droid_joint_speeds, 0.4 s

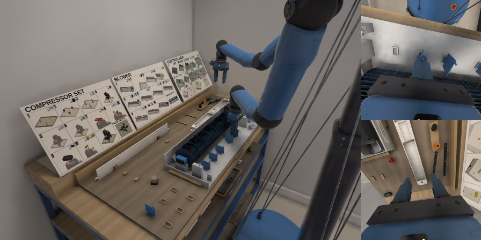R joints 24 38 65 0 -104 70, 603 -443 203, 0 0 -100, 100 -7 0, 51. L joints -50 11 81 0 -91 49, 355 -108 49, 0 0 -100, 1 100 0, 2. Torso joints 806. Base. Camera -1 909 666, 50 -73 -46, -83 -56 -2

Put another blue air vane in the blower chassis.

[0.00, 0.01, -0.02, 0.00, 0.01, 0.00, 0.46, 0.00, 0.01, -0.04, 0.00, 0.03, 0.00, 1.00, 0.000, 0.000, 0.000, 0.000]
